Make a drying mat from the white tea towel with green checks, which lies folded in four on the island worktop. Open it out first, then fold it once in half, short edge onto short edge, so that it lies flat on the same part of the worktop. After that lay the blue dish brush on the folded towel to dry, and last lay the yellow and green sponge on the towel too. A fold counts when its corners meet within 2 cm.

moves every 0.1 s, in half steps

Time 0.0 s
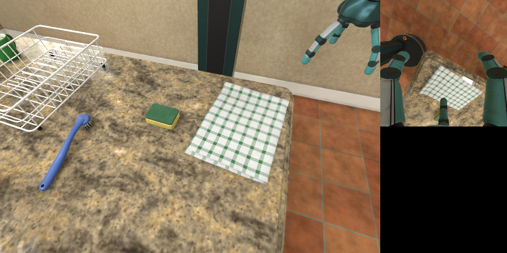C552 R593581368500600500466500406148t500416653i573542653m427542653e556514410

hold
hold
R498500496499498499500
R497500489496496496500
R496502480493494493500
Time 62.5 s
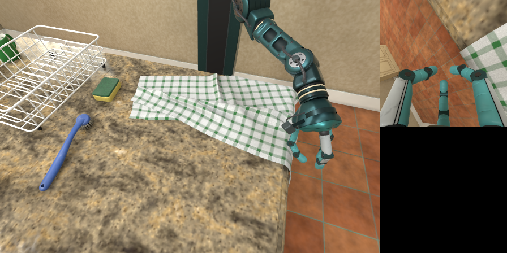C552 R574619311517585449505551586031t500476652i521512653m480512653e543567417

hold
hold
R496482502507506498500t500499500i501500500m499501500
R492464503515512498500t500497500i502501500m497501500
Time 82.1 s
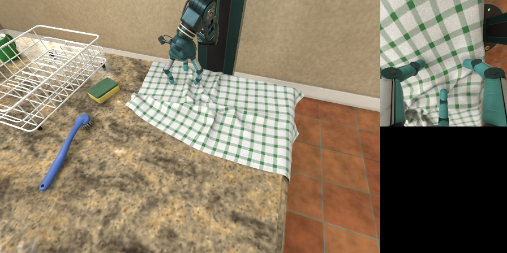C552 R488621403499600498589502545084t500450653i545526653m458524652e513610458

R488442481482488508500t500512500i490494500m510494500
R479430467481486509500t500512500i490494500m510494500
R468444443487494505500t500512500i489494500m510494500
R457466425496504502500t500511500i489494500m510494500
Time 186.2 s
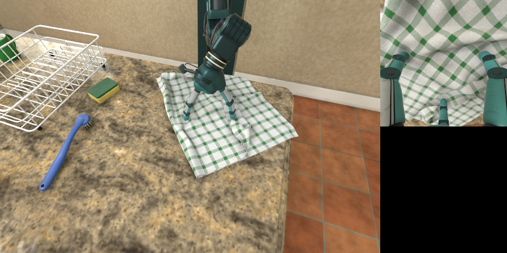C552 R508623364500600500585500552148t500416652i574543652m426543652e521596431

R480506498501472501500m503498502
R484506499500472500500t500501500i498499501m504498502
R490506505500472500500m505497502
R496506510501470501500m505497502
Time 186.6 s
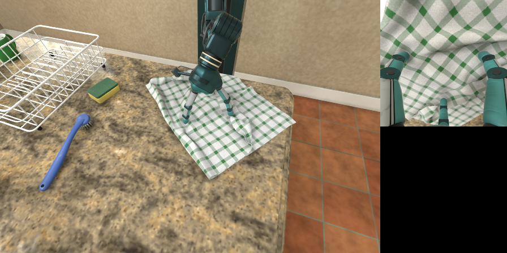C552 R506623364501600500574500567148t500416652i573542652m427542652e518597433

R502506513501470501500i498499501
R508506515501472501500
R511506518499472501500
R515506519499470501500m503498501
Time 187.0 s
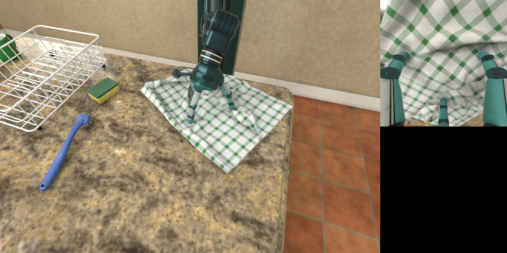C552 R507623367501600499559500580148t500417652i572542653m428541653e518600436

R515506519501470501500
R513508518501472501500t500499500
R512508519501472501500
R512508519501472501500m501500501
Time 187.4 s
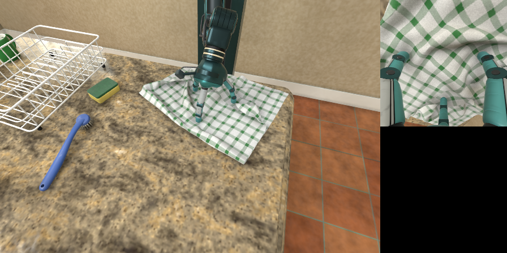C552 R510623370500600500543500590148t500416652i572542653m429541653e518602440

R512508519501472501500
R510506515499478501500
R506506511499486501500i500500499m501500500
hold
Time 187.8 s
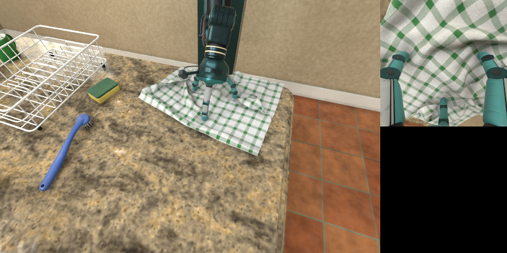C552 R512623372501600499532500595148t500416652i572542653m428542653e518604443

R500508503501498501500
Ri501500500
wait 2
Rt500501500m500500501
hold
R503506506
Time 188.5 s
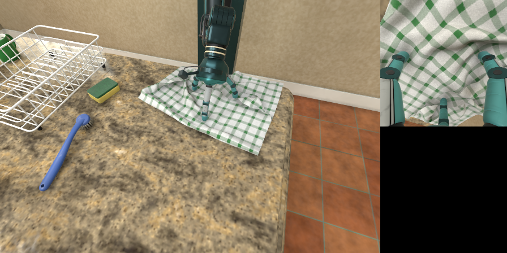C552 R512623372501600500531500595148t500416652i573542652m427542653e518604443

R509506522500496503500
R520506540500494503500i500500501m501499500
R525506553501492501500
R526506557501490501500
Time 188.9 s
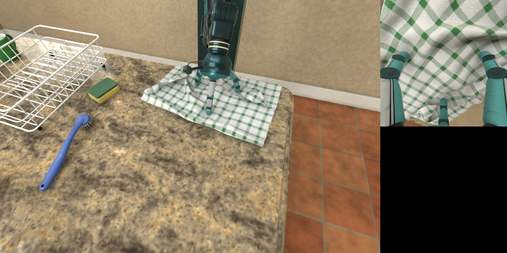C552 R516623380501600500528500596148t500416652i574543652m427542652e519606447

R526506557501490501500i498499501
R526506554501490501500
R523506549501492501500
R520498540500494500500i497499501
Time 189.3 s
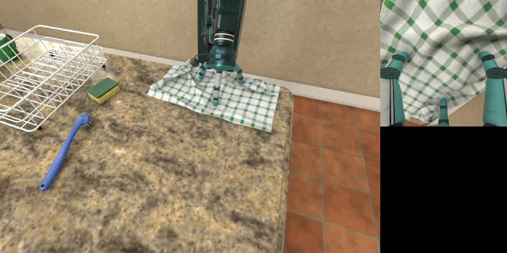C552 R520623390500600500522500598148t500416652i574543652m427542652e520609455

R511476524m502499501
R499458499499502501500
R479456461499510501500i500500499m500500499
R463468431499518501500m499501499
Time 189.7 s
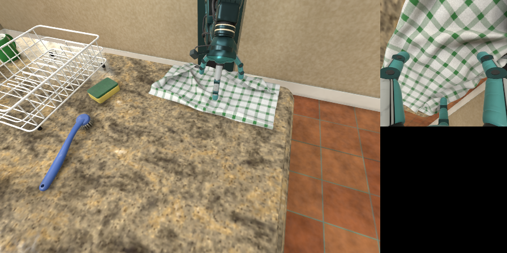C552 R520616389500600499524501597148t500416652i571541653m429541653e521608451

R453486410499524501500i501501499
R449498401497526503500
R450506404496526502500
R457514420496520502500
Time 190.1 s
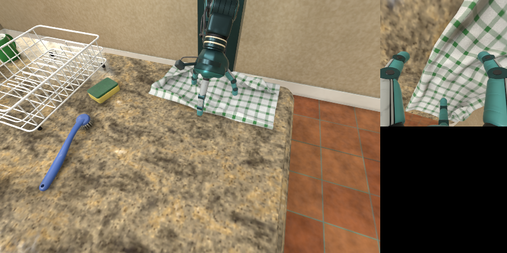C552 R509615368499600498543502590148t500417652i572542652m427542652e518601437

R474530451496512502500
R491540481
R500538500
R503526506
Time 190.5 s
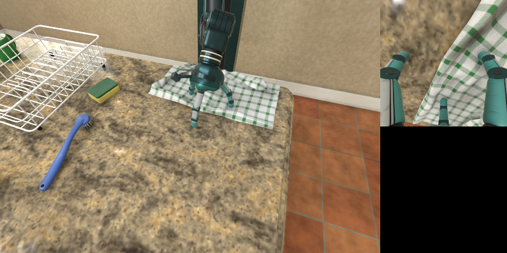C552 R507622364498600497545503589148t500417652i573542652m427542652e517600437

R509512517499498499500
R515506528500494500500
R520506535500492500500
R523504537500492500500m500500501
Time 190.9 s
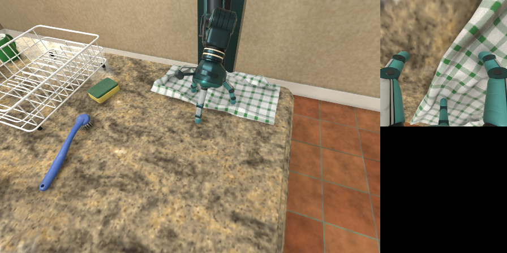C552 R509623369499600497542504591148t500417652i573542652m427542652e518603441

R523504537500492500500i499500501
R521506536500490500500m501499501
R521506536500490500500m502499501
R521506536500492500500
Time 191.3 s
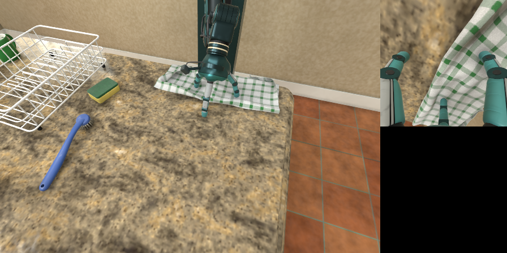C552 R514623376499600496536504593148t500416652i574543652m426543652e519605446

R521506536500492500500i498499501m502499501
R518506530503494500500
R512506519501496501500i497498501m502499501
R505506507500498500500m502499501
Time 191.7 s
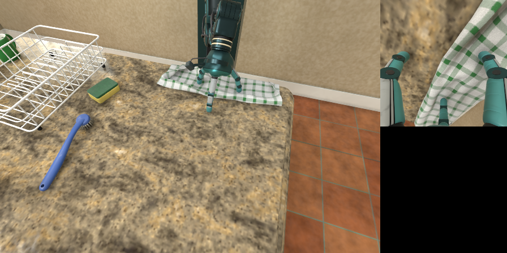C552 R516623381499600497533504594148t500416652i573542652m427542652e520607450

hold
Ri498499501
Rm503498501
hold
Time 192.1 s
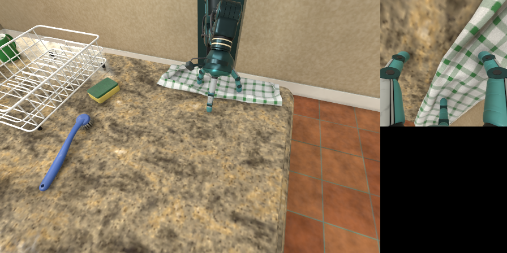C552 R516623381499600497533503594148t500416652i573542652m427542652e520607450

Ri497498502
hold
hold
hold
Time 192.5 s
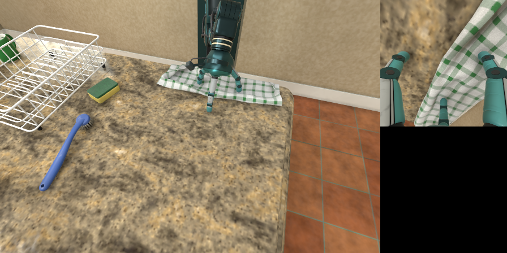C552 R516623381499600497533503594148t500416652i573542653m427542652e520607450

hold
hold
Ri497498501
hold
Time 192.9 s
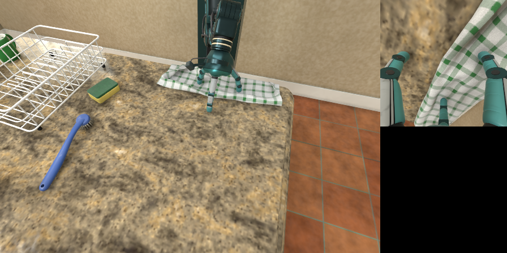C552 R516623381499600497533503594148t500416652i573542653m427542652e520607450

hold
hold
hold
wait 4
R492506482500502500500
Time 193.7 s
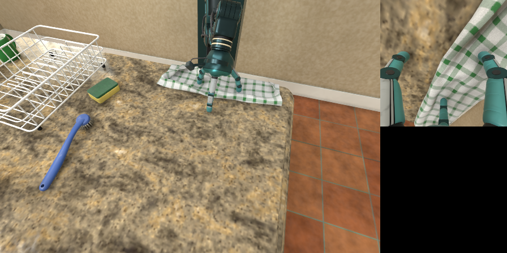C552 R516623381499600497533503594148t500416652i573542652m427542652e520607450

R483506462500504500500
R477504446499506501500m504498502
R477504443497506500500
R475504442497506500500
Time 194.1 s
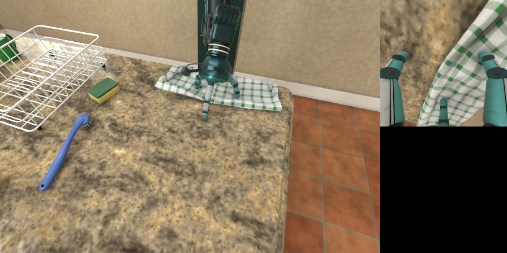C552 R513623372499600498536503593148t500416652i573542653m427542652e519604443

R475504444499506501500i497498501
R475506444499504501500
R477506443497504500500
R477506443
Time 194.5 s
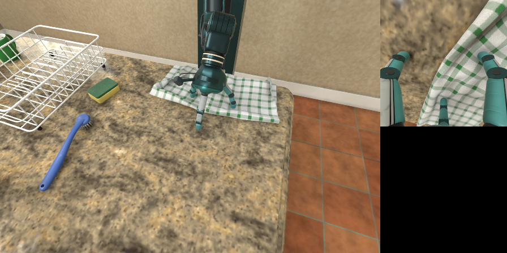C552 R508623361499600498539502592148t500416652i572542652m427542653e517599435

R477504443499502501500
R478504444
R479504443
R479504443
